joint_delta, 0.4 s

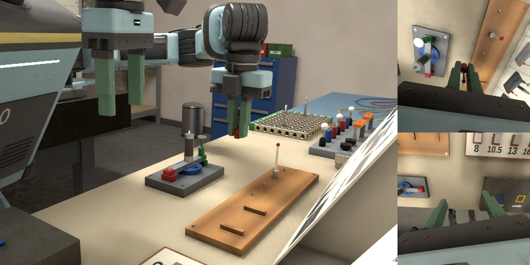R joints 137 34 -81 108 -70 103 -103, 440 -130 213, 0 0 -100, 0 -100 0, 70. L joints 121 26 -79 86 91 -102 -46, 557 123 122, 1 0 -100, 96 -28 0, 13. Torso joints 378. Camera 696 -588 310, -29 92 -26, 95 31 4

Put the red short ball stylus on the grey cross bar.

R500500500500500501500500 L486502510604511498601496
